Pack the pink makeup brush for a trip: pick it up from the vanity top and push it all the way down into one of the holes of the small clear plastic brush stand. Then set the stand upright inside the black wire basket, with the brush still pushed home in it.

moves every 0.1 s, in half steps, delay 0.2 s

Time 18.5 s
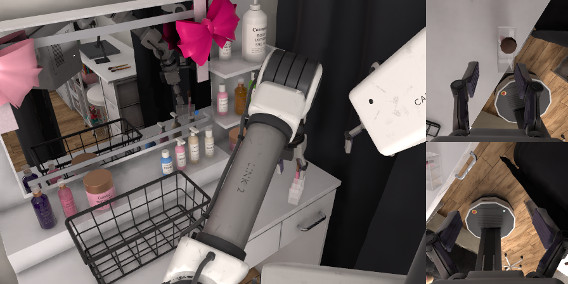C532 R600636451500600500599500484096e600555376 L554662461509598516589499455052e532562391

hold
hold
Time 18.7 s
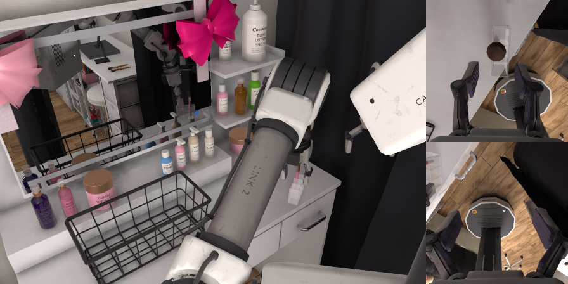C532 R600636451500600500599500484096e600555376 L557664460507599515590500456052e534564390

hold
hold
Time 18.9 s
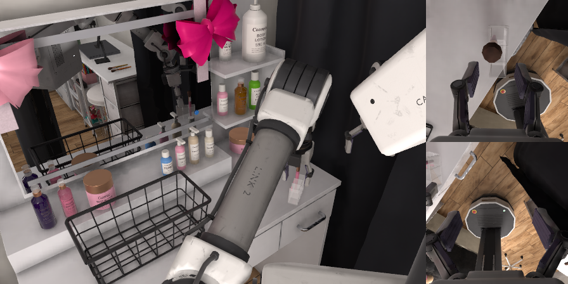C532 R600636451500600500599500484096e600555376 L557664460507599515590500456052e534564390

L501512497
L502526499500498500488
L503538501500496500500
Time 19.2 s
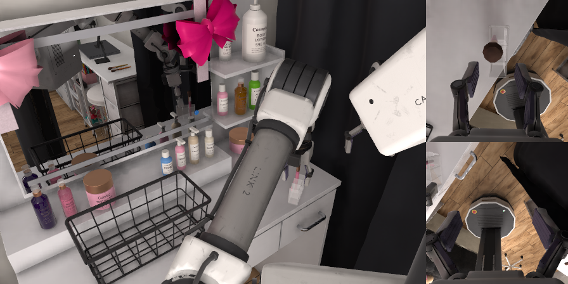C532 R600636451500600500599500484096e600555376 L557664460508599515590500456052e534564391

L503540503
L503536503
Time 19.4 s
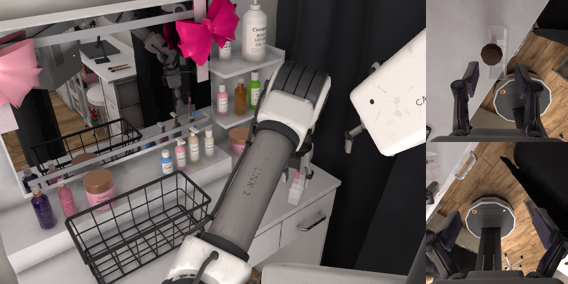C532 R600636451500600500599500484096e600555376 L557667460508599515590500456047e534565391

L503526501
L502514499
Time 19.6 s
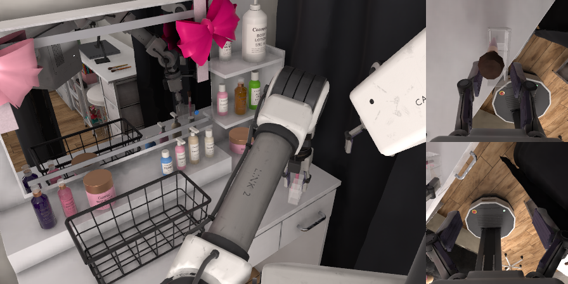C532 R600636451500600500599500484096e600555376 L557671461507599515590500457040e534568393

hold
hold
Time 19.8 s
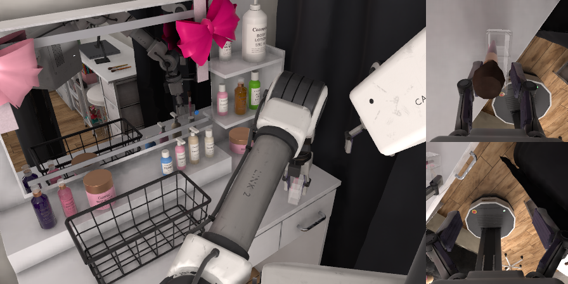C532 R600636451500600500599500484096e600555376 L557674461507599515590500457040e534571394

L498498496500500500483
hold
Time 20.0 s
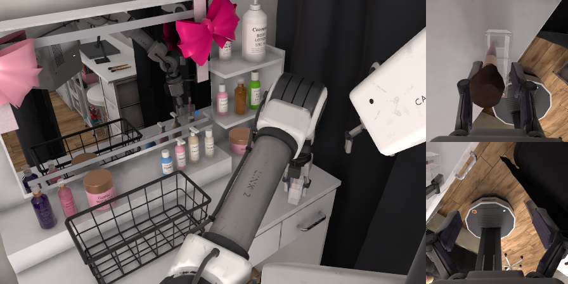C532 R600636451500600500599500484096e600555376 L558675462507599515590500457040e534571394

hold
hold
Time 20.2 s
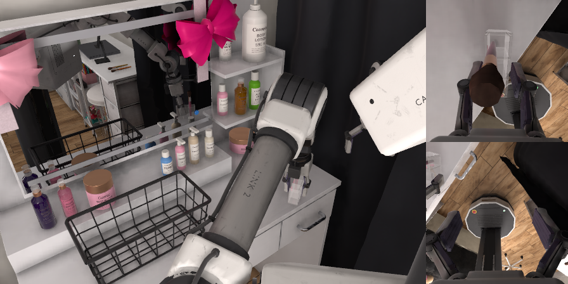C532 R600636451500600500599500484096e600555376 L558675461507599515590500457029e534571394

L499496498
L501484497
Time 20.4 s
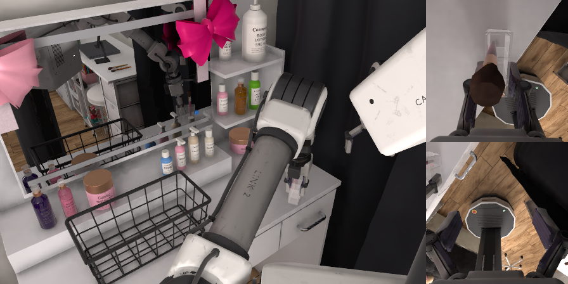C532 R600636451500600500599500484096e600555376 L558675461507599515590500457029e534571394

L501472497
L502464495
L502466495
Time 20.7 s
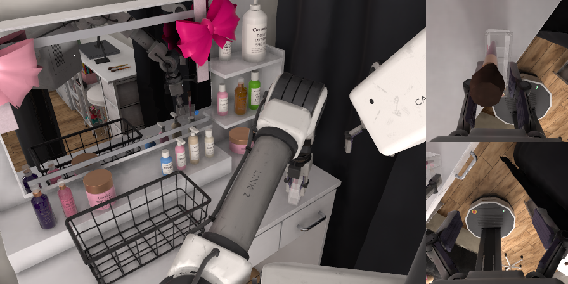C532 R600637451500600500599500484096e600555376 L558673461507599515590500457029e535570394

L500476496
hold
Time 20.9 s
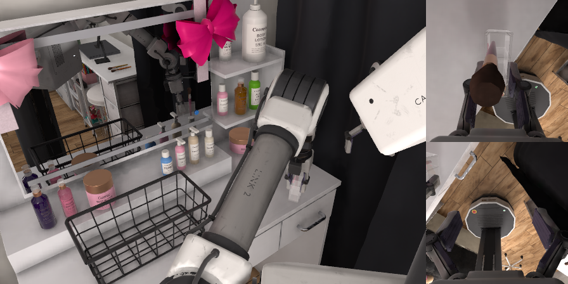C532 R600636451500600500599500484096e600555376 L558670461507599515590500457029e535568392

hold
hold
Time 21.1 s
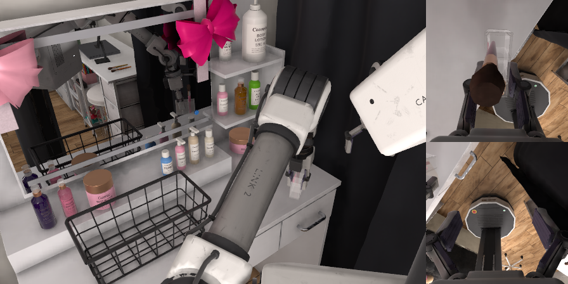C532 R600636451500600500599500484096e600555376 L558668461507599515590500457029e535567392

hold
hold
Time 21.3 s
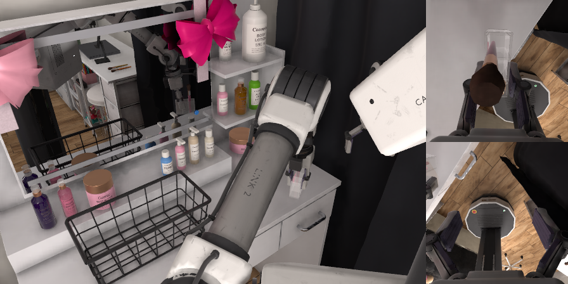C532 R600636451500600500599500484096e600555376 L558668461507599515590500457029e535567392

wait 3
L491486493503500497500
L481472491505500491500
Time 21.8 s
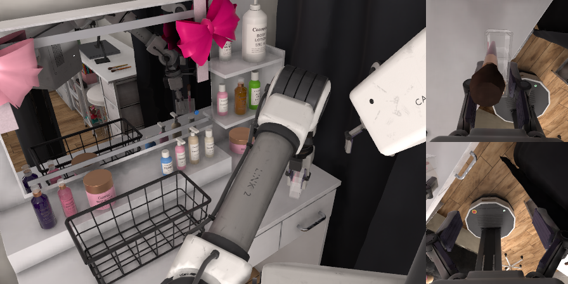C532 R600636451500600500599500484096e600555376 L558668461507599515590500457029e535567392

L462448486505502487500
L446428479505504485500
